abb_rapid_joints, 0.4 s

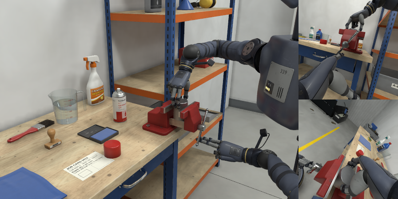R joints 30 84 -28 137 84 -59 7, 384 -243 1033, 0 0 -100, 71 70 0, 53, tips 15 13 124, 24 81 125, 7 81 125, -10 43 56, -22 42 51. L joints 14 21 -97 109 -69 -48 137, 239 -167 845, 15 -86 -50, -91 8 -41, 96, tips 15 12 123, 26 -139 103, 15 -151 104, -9 -33 67, -20 -34 63. Torso joints 730. Camera 692 804 1458, -15 -92 -35, -99 17 -1
T_ROB_R: MoveAbsJ [29.8,83.7,-28.0,137.4,83.6,-58.5,6.9], vmax, fine, tool0;
T_ROB_R: g_MoveTo 53.3;
T_ROB_R: Set_thumb [15.3,12.8,124.4];
T_ROB_R: Set_index [23.7,81.1,125.5];
T_ROB_R: Set_middle [6.5,81.1,125.2];
T_ROB_R: Set_ring [-10.2,43.1,55.9];
T_ROB_R: Set_little [-21.9,42.1,50.8];
T_ROB_L: MoveAbsJ [14.4,20.8,-96.6,108.9,-69.5,-47.9,137.4], vmax, fine, tool0;
T_ROB_L: g_MoveTo 96.0;
T_ROB_L: Set_thumb [15.0,12.3,123.0];
T_ROB_L: Set_index [25.9,-138.6,102.9];
T_ROB_L: Set_middle [14.8,-150.9,104.4];
T_ROB_L: Set_ring [-9.3,-32.6,67.2];
T_ROB_L: Set_little [-19.7,-33.5,62.9];
Set_torso [730.2];

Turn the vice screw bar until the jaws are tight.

T_ROB_R: MoveAbsJ [29.8,83.6,-28.0,137.4,83.6,-58.7,6.8], vmax, fine, tool0;
T_ROB_R: g_MoveTo 38.5;
T_ROB_R: Set_thumb [16.1,36.7,120.4];
T_ROB_R: Set_index [22.8,70.3,124.4];
T_ROB_R: Set_middle [6.5,67.9,122.2];
T_ROB_R: Set_ring [-10.7,43.5,55.4];
T_ROB_R: Set_little [-21.4,41.8,51.0];
T_ROB_L: MoveAbsJ [16.7,24.8,-94.7,114.0,-65.9,-46.8,135.5], vmax, fine, tool0;
T_ROB_L: Set_thumb [15.0,12.0,123.1];
T_ROB_L: Set_index [25.9,-138.2,102.4];
T_ROB_L: Set_middle [1.1,-155.8,99.3];
T_ROB_L: Set_ring [-9.6,-32.5,67.5];
T_ROB_L: Set_little [-18.3,-33.6,62.9];
